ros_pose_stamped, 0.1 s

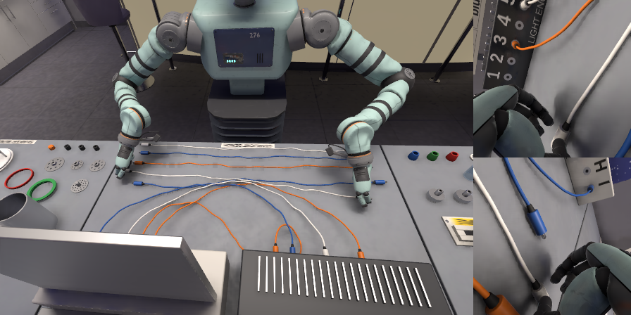R 400 -409 10, -5 -42 -91, 99 -10 0, 11, tips 14 23 90, 14 56 92, 5 36 62. L 467 370 11, 4 42 -91, -100 9 0, 10, tips 14 -23 91, 14 -56 91, 5 -36 62. Base. Camera 857 60 634, -65 -10 -75, -8 99 -6
right_pose: {position: {x: 0.3996, y: -0.4091, z: 0.0097}, orientation: {x: 0.725, y: 0.654, z: -0.163, w: 0.144}}
right_gripper: {position: 0.0107}
right_thumb: {thumb_x: 0.0144, thumb_y: 0.0228, thumb_z: 0.0902}
right_index: {index_x: 0.0143, index_y: 0.0559, index_z: 0.0917}
right_middle: {middle_x: 0.0052, middle_y: 0.0364, middle_z: 0.0624}
left_pose: {position: {x: 0.4671, y: 0.3700, z: 0.0110}, orientation: {x: -0.657, y: 0.722, z: 0.145, w: 0.160}}
left_gripper: {position: 0.0104}
left_thumb: {thumb_x: 0.0143, thumb_y: -0.0232, thumb_z: 0.0906}
left_index: {index_x: 0.0144, index_y: -0.0560, index_z: 0.0911}
left_middle: {middle_x: 0.0053, middle_y: -0.0364, middle_z: 0.0623}
base: {forward: 0.0000, left: 0.0000, turn_left: 0.000}

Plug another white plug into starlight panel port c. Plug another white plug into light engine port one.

right_pose: {position: {x: 0.4036, y: -0.4101, z: 0.0053}, orientation: {x: 0.716, y: 0.663, z: -0.161, w: 0.146}}
right_gripper: {position: 0.0106}
right_thumb: {thumb_x: 0.0140, thumb_y: 0.0226, thumb_z: 0.0902}
right_index: {index_x: 0.0140, index_y: 0.0559, index_z: 0.0916}
right_middle: {middle_x: 0.0052, middle_y: 0.0367, middle_z: 0.0618}
left_pose: {position: {x: 0.4669, y: 0.3700, z: 0.0036}, orientation: {x: -0.657, y: 0.722, z: 0.144, w: 0.160}}
left_gripper: {position: 0.0105}
left_thumb: {thumb_x: 0.0142, thumb_y: -0.0231, thumb_z: 0.0906}
left_index: {index_x: 0.0141, index_y: -0.0559, index_z: 0.0910}
left_middle: {middle_x: 0.0053, middle_y: -0.0365, middle_z: 0.0625}
